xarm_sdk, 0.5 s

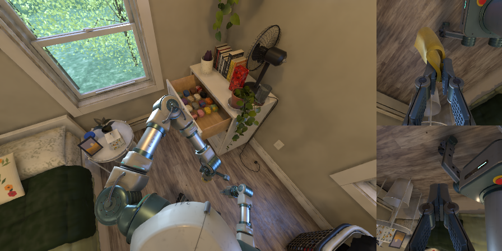R 334 -112 582, -6 45 -89, -85 -50 -19, 0. L 307 23 833, -3 -1 -100, -100 0 3, 7. Base. Head 25 55. Camera 64 25 1679, 52 24 -82, 42 -91 0
right.set_servo_cartesian([333.5, -112.3, 581.9, -167.9, 24.2, -54.6])
right.set_gripper_position(0)
left.set_servo_cartesian([307.0, 23.3, 833.4, 178.1, -0.4, -89.8])
left.set_gripper_position(60)
base.move(0.0, 0.0, 0.0)
head.move(24.9, 55.0)

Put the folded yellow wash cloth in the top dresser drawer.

right.set_servo_cartesian([334.2, -113.1, 581.2, -168.0, 24.2, -54.6])
left.set_servo_cartesian([308.1, 23.1, 832.9, 177.9, -0.3, -90.1])
left.set_gripper_position(45)
base.move(108.7, 97.6, -9.9)
